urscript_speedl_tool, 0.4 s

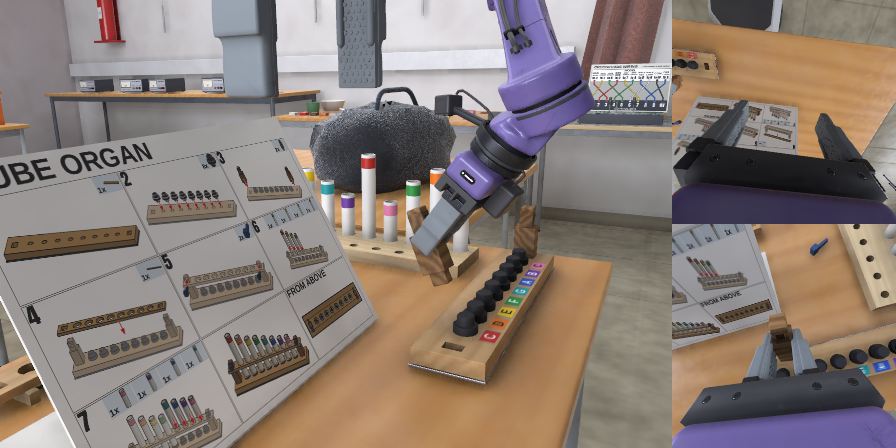R 111 203 663, -48 81 34, 59 1 81, 25. L -14 3 339, 0 100 0, -56 0 -83, 94. Base. Camera 330, -1 27 96, 100 2 0

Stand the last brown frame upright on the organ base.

speedl(in_tool([-0.086, -0.089, -0.065, 0.12, 0.62, -0.12]), a=5) # right
rq_move(255) # right
speedl(in_tool([0.000, 0.000, 0.000, 0.00, 0.00, 0.00]), a=5) # left
rq_move(0) # left
set_base([0.000, 0.000, 0.000])
